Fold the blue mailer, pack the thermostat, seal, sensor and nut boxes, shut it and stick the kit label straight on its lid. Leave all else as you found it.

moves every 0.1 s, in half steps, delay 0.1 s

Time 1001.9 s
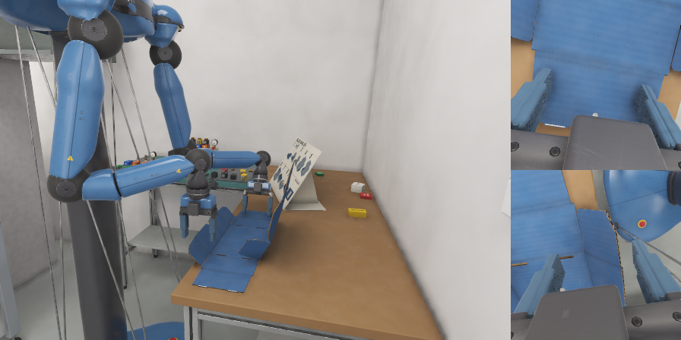C514 R460607461500600500402500518078e387557432 L504622547492591459402500518094e431558552

hold
hold
hold
R498510501500500500491
R495522504500502500480
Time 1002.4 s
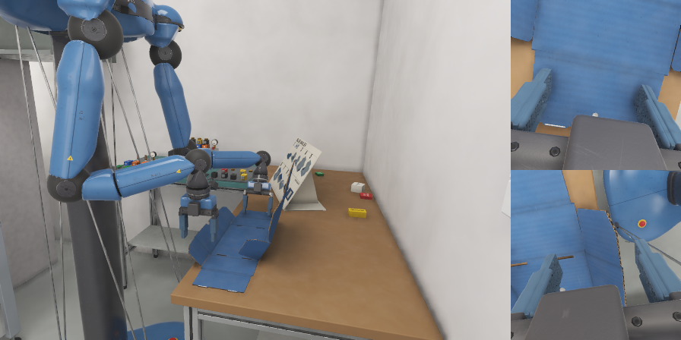C514 R461607461500600500402500518083e387557432 L504622547492591459402500518094e431558552

R493536504
R491542502500500500469
R504528499
R520506496500502500471
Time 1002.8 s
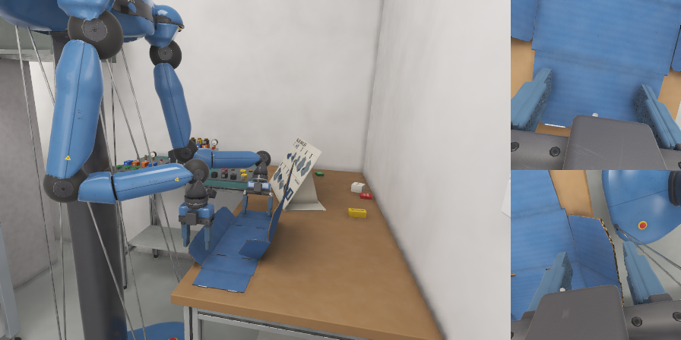C514 R459615462500600500402500519052e385556431 L504622547492591459402500518094e431558552

R530486492
R535476491500500500480
R526482493
R514492498500500500482
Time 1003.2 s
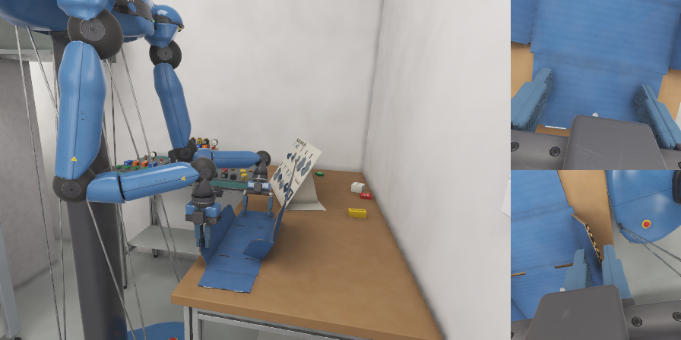C514 R465612460500600500402500519018e389557434 L504622546492591459402500518094e431558552

R503496500
R498498501
R494502500
hold
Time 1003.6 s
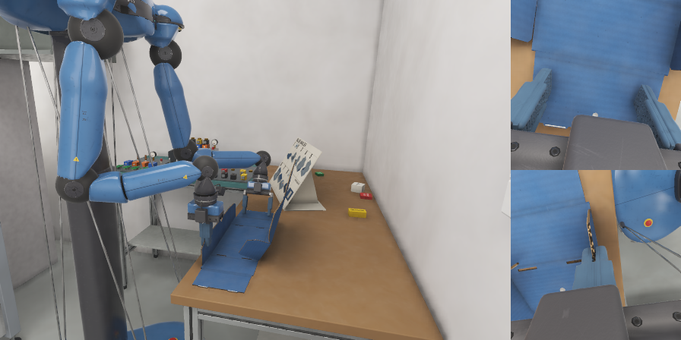C514 R466611460501600500402501520002e390558435 L504622546492591459402500519094e431558552

hold
R490502501 L494504500
R483500502 L486502502
R473500505 L473504502
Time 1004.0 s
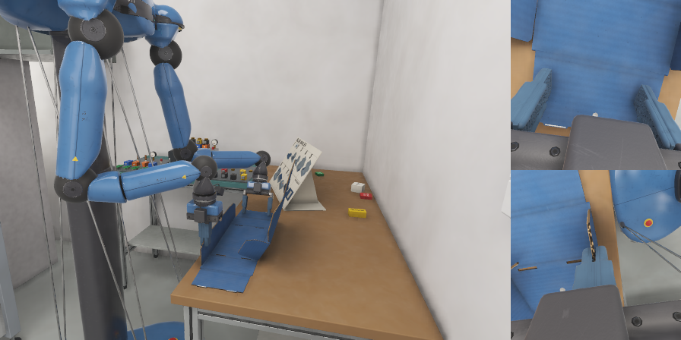C514 R465611460501600500402501520002e389557434 L503622546492591459402500519094e431558552

R466498506 L463506506
R460498506 L458506507
R460498506 L460504508
R461498507 L461506507
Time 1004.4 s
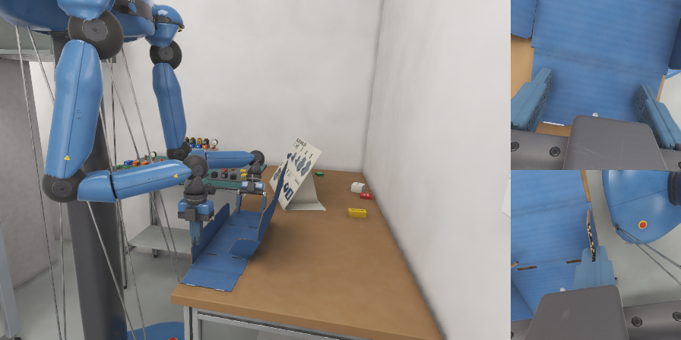C514 R457611462501600500402501520002e385556431 L496622548492591459402500519094e425559551

R465500509 L463506506
R474500507 L470506505
R484500506 L480504501
R493500504 L487504500
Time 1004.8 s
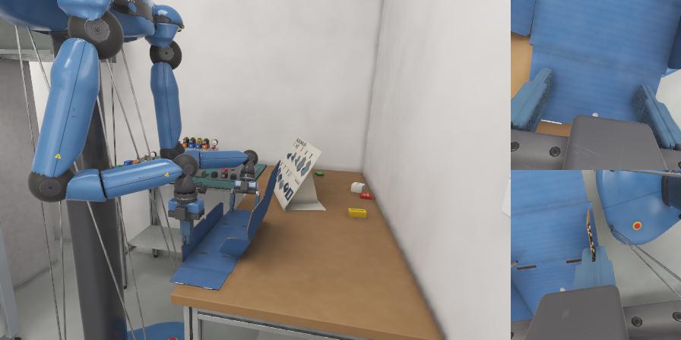C514 R451611463500600500402501520002e380554426 L490622549492591459402500519094e419559549

hold
hold
L503494503500500500489
L508484503498500501480
L524482498494498511500
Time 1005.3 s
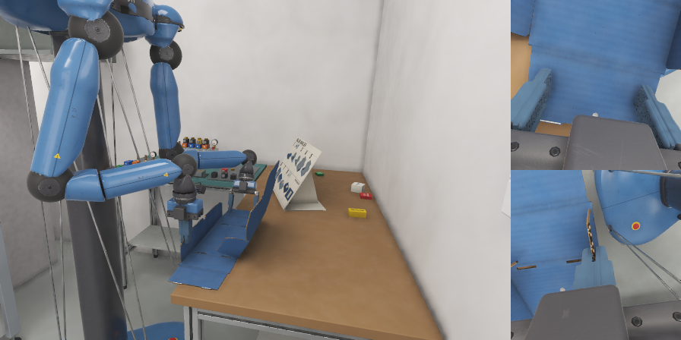C514 R450611463500600500402500519002e380554426 L489622549492591459402500519094e418560549

L536484490490498522473
L539486484487498527500
R500500500 L538486480485498529488
L536484480485498531500
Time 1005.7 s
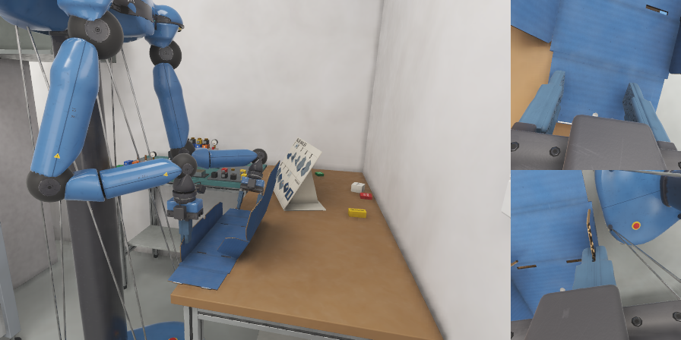C514 R450611463500600500402500520002e380554426 L495618547480586452402487518067e431558553

L536484480485498531493
L533482480485498529500
L533480480487498527493
L535478473488498523500
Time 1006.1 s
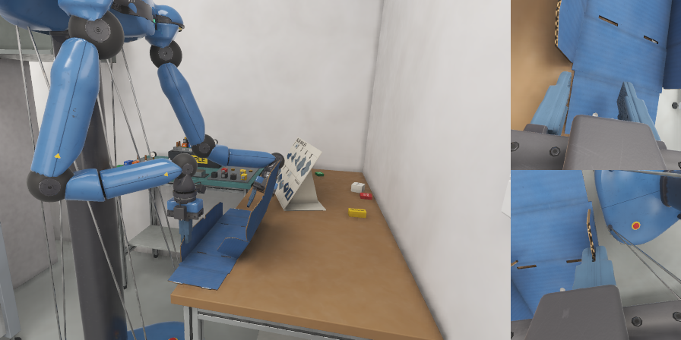C514 R450610463500600500402500520002e380554426 L503615543462573443408467519054e450553557

L537474466493498517497
L528476465497498508500
L518482472
L507490483
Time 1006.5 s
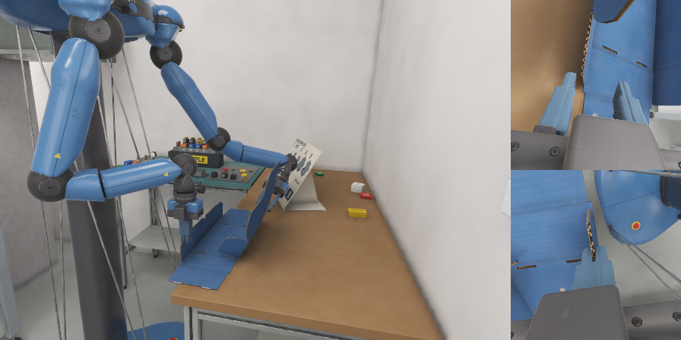C514 R450610463500600500402500520002e380554426 L511610536454564438413456520044e463546558

hold
L500500500
hold
L502500499500500500497
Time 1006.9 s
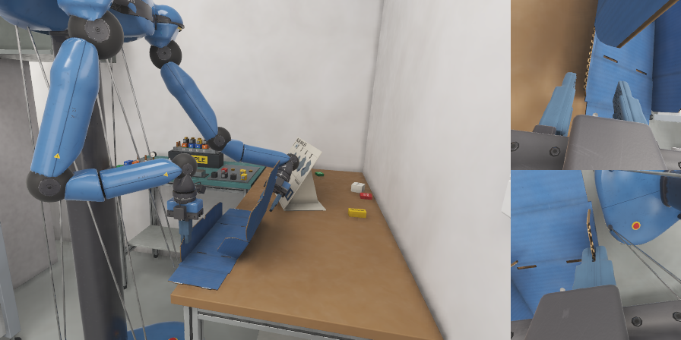C514 R450610463500600500402500520002e380554426 L511608534454564438412456520044e464546557

L499506493499502498507
L497512484499502498490
L493520477500500497500
L489526472500500497500
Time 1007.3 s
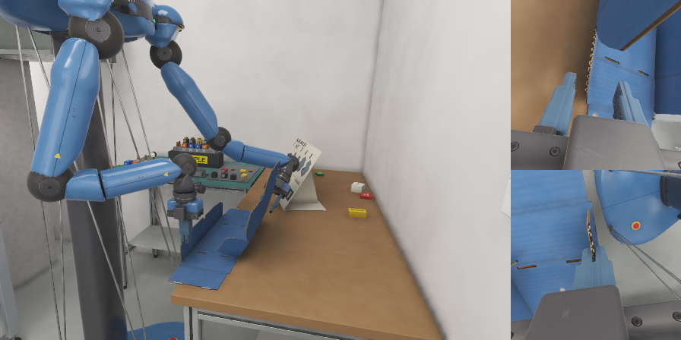C514 R450610463500600500402500520002e380554426 L511610532454563438412457521043e464546556

L484528472499500498491
L482528473499500498489
L485522479
L491514487
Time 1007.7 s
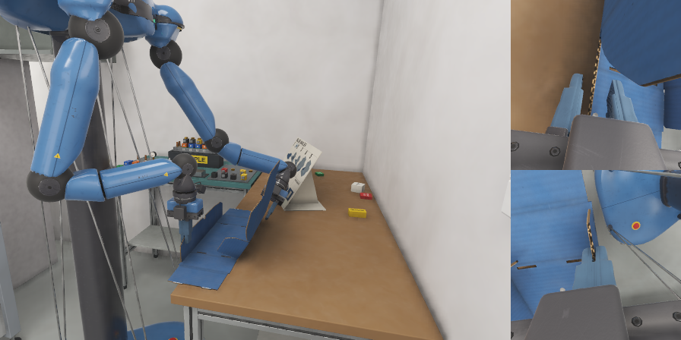C514 R450610463500600500402500520002e380554426 L508616526455564438412458521030e462547554

L496508493
L499502498
hold
L500500500500500500470
L500500500
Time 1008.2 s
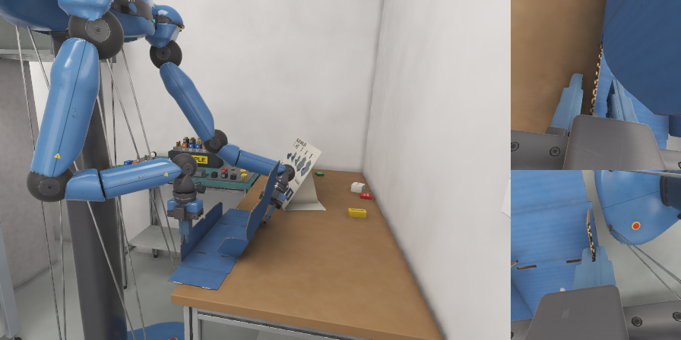C514 R450610463500600500402500520002e380554426 L507618524455564438412458521030e461548553

hold
hold
hold
hold
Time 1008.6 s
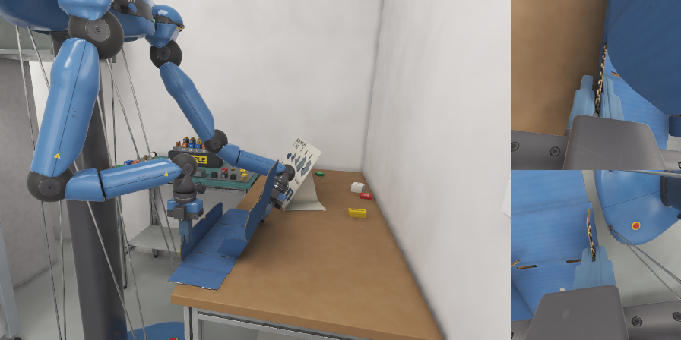C514 R450610463500600500402500520002e380554426 L507618524454564438412458521007e461548553

hold
hold
L500500500504494499500
L500500500506488498500
L496500501509482498500
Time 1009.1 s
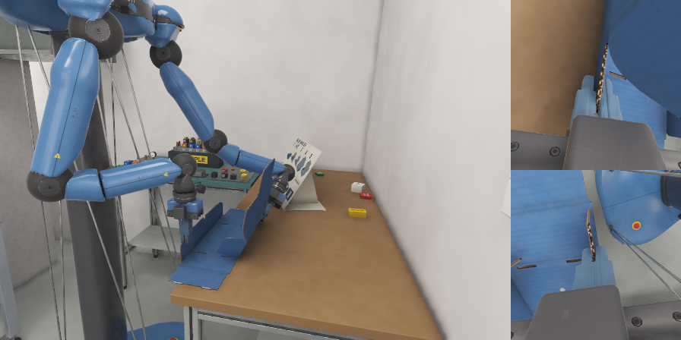C514 R450610463500600500402500520002e380554426 L507618524455564438412457520006e460548553

L496498501510476497500
L496498501512474495500
L496498501513472497500
L494498500515468495500
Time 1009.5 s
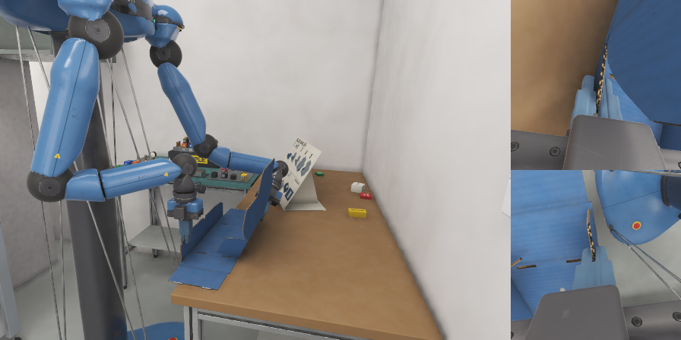C514 R450610463501600500402501520002e380554426 L506617524467570436409459502006e449553552

L493498498515466495500
L493498498516466497500
L493500498516466497500
L492500497516466497500
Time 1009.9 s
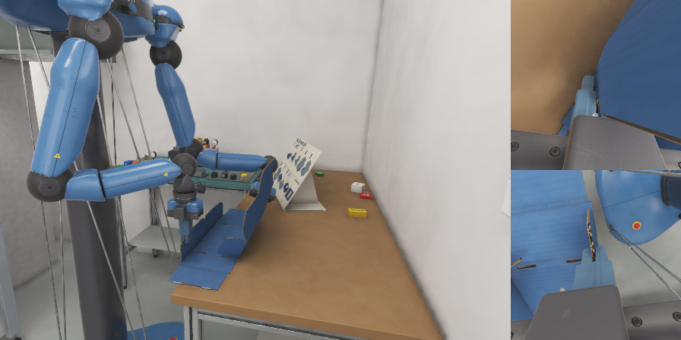C514 R450610463501600500402501520002e380554426 L504616524483577439411462476006e435557551

L490500498516466497500
L492500497516466497500
L493500495516466497500
L493500495516466497500
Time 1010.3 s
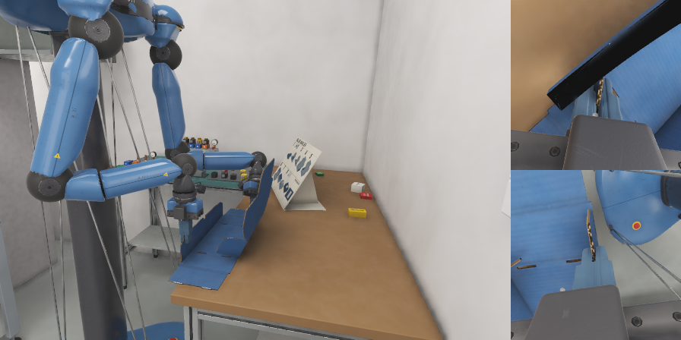C514 R450611463501600500402501520002e380554426 L502616523500584446419468450006e423559549

L493500495515466495500
L495500494516466497500
L496502493516466497500
L496502493516466497500
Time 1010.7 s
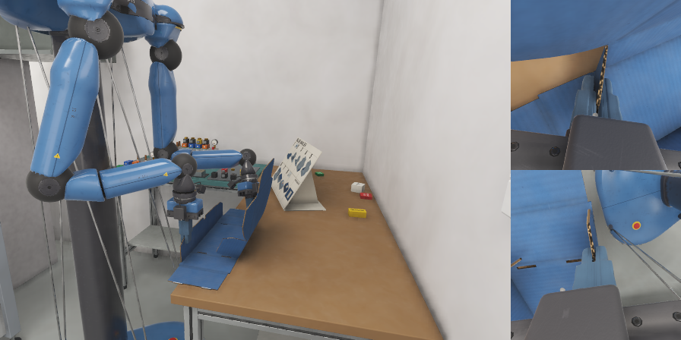C514 R450610463501600500402501520002e380554426 L501615522515589458434477428006e412559548

L495502494516466497500
L496502493516466497500
L496502493516466497500
L496502493515466495500
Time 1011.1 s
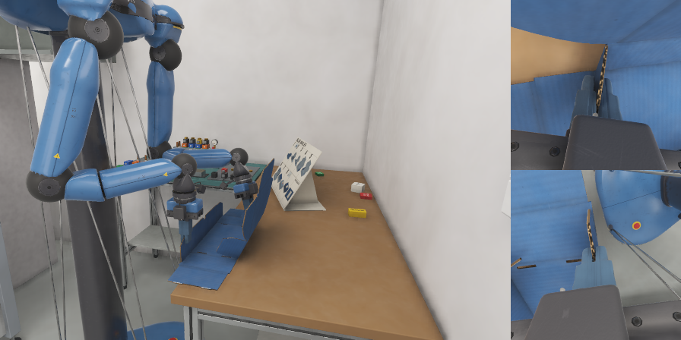C514 R450610463501600500402501520002e380554426 L500615521526593474454489412006e405559550

L498502494515468495500
L499504493514468498500
L501504492514466498500
L502504490516466497500
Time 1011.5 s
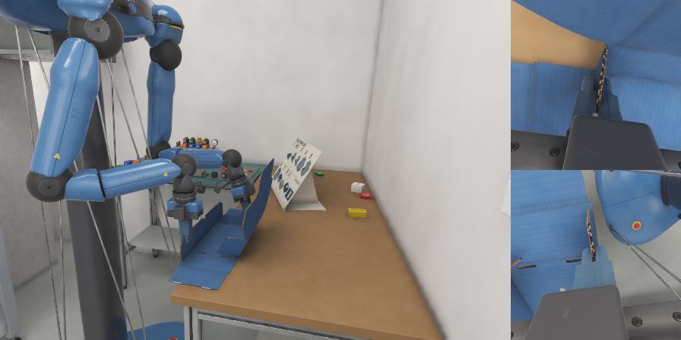C514 R450610463501600500402501520002e380554426 L499614519533594492477500403006e405559553

L502504490516468497500
L501502492516468497500
L501502492515466495500
L502502490513468497500
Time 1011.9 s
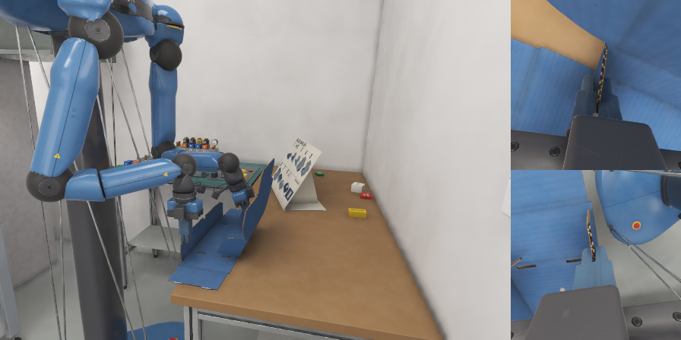C514 R450610463501600500402501520002e380554426 L499614517535593512502512401006e410559552

L503500492513470497500
L505502493511472498500
L505502493511476498500
L503502495509480498500
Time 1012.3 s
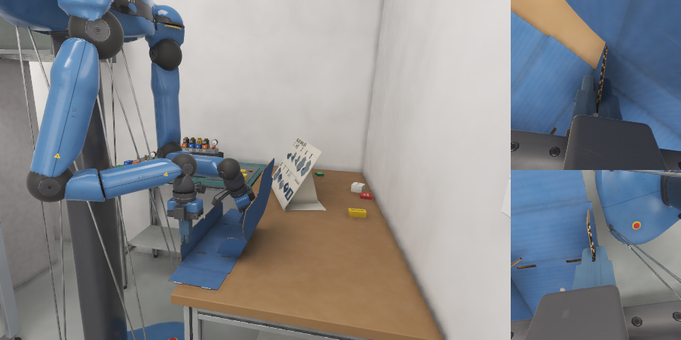C514 R450610463501600500402501520002e380554426 L499615515533590529525522406006e417559547

L505504496506482498515
L502502499504490499510
hold
L501502502
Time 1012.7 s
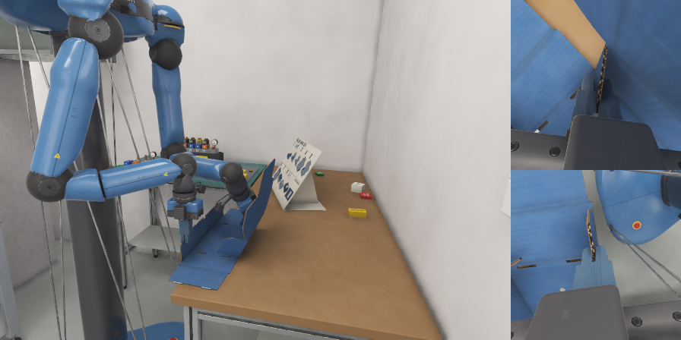C514 R450610463501600500402501520002e380554426 L500615514530587539537527411010e422559544

hold
hold
hold
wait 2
L496490498497506500503
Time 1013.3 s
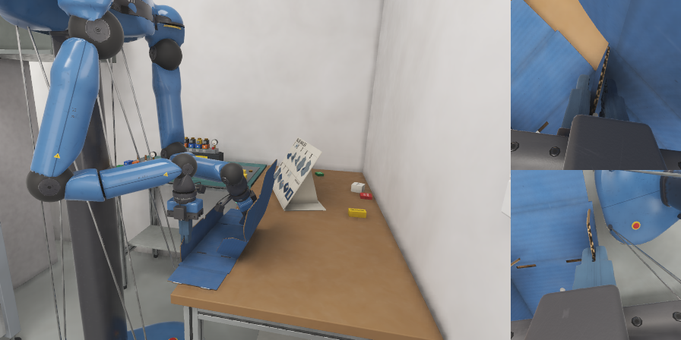C514 R450610463500600500402500520002e380554426 L500615514530587538537526411017e422559544

L493480498494512500510
L490474498491520502500
L489468499487526503514
L484462503487528503500
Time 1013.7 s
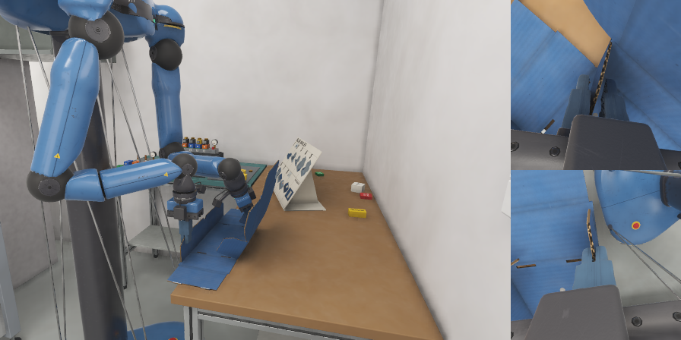C514 R450610463500600500402500520002e380554426 L498612514532589532528523407020e418559547

L482460507487528503503
L482460507487528503500
L482462507489526502500
L481476511490506503500
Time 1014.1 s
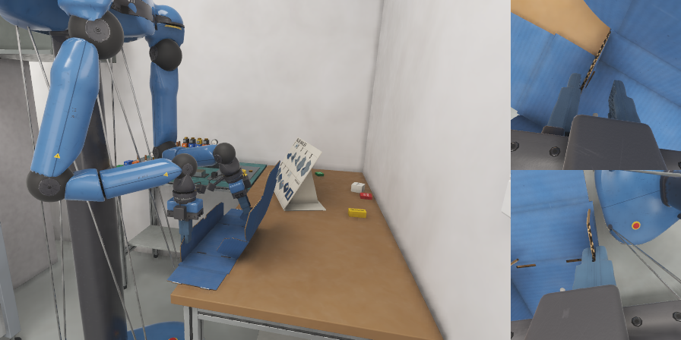C514 R450610463500600500402500520002e380554426 L495603515535592515507513401034e410559553

L481494514491482505500
L479502515491472505500
L479502515493470504500
L479500515493468504500
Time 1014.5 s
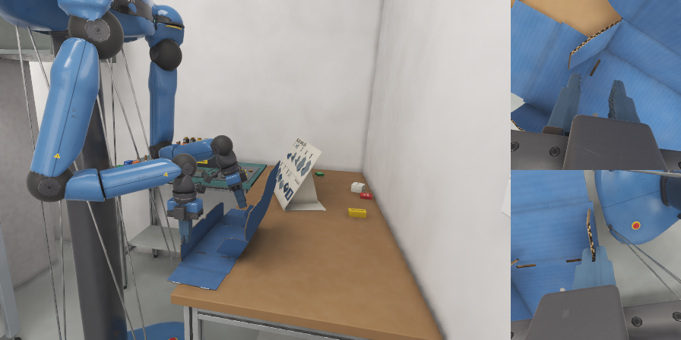C514 R450610463500600500402500520002e380554426 L490600518532594510513506401034e406559555

L478498514492468507500
L478500514492470507500
L478500514491470505504
L477500517491470505500
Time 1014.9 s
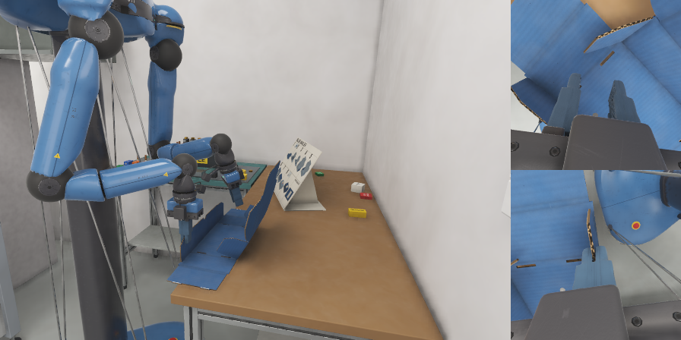C514 R450610463500600500402500520002e380554426 L485600521525596511536501407034e404558556

L477498517493470504500
L477498517494470505500
L479498518492470507497
L482498516491470505500
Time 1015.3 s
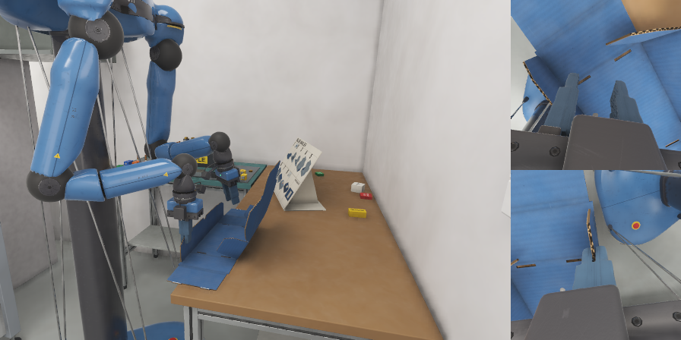C514 R450610463500600500402500520002e380554426 L480600525520598510557497418038e401558557

L481500514493470504500
L481498514493470504500
L481498514491470505500
L479498515492470507500
